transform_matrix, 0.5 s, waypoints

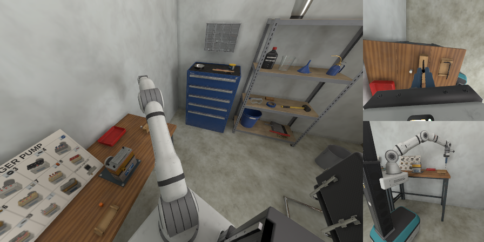R 670 -368 956, 0 0 -100, -87 -50 0, 8. Base. Head -51 40. Camera -22 84 1496, 48 -59 -64, -77 -63 0
matrix: 0.499 -0.867 0.000 0.670 -0.867 -0.499 -0.001 -0.368 0.001 0.000 -1.000 0.956; gripper: 0.008
base: 0.000 0.000 0.000
head: -0.886 0.701

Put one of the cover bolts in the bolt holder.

matrix: 0.499 -0.867 -0.008 0.668 -0.867 -0.499 0.009 -0.367 -0.012 0.002 -1.000 0.942; gripper: 0.000
